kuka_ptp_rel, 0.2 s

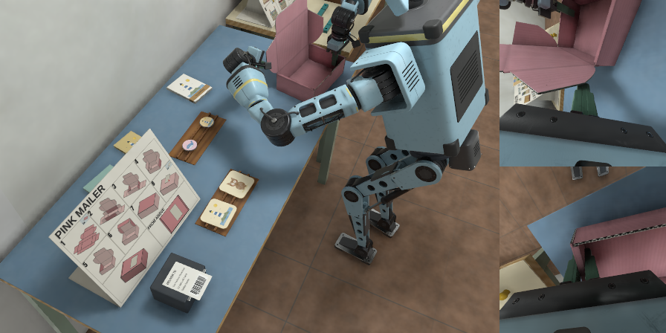R joints 121 34 -115 123 -99 70 -90, 382 -129 842, 0 -1 -100, -1 100 -1, 9. L joints 79 47 -50 90 -68 71 -150, 541 169 941, 0 -82 -58, -1 58 -82, 0. Torso joints 414. Base. Camera -254 1346 2041, 38 -52 -77, -81 -59 0

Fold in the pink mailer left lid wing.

R: PTP_REL {A1 0.03, A2 -0.03, A3 0.01, A4 0.08, A5 -0.03, A6 0.03, A7 0.11}
R: GRIP(0.1)
L: PTP_REL {A1 -1.46, A2 1.59, A3 0.58, A4 2.67, A5 0.13, A6 -1.53, A7 0.55}
L: GRIP(0.2)
